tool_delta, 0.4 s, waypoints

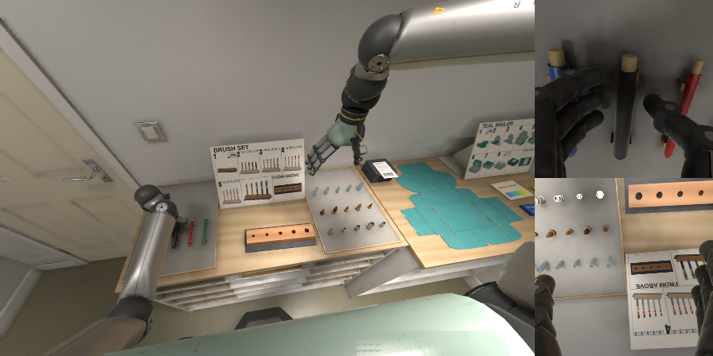R 203 372 393, 0 100 0, -99 0 -14, 126, tips 0 -75 145, 23 74 147, 0 74 147, -23 74 147. L -395 715 351, 0 100 0, 99 0 15, 36, tips 0 27 145, 23 -26 147, 0 -26 147, -23 -26 147. Base. Head -8 48. Camera 750, 0 75 67, 100 0 0

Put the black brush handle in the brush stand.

R500500500 L501501503500500501489t500494500i500507500m500506500r500508500 B500500500
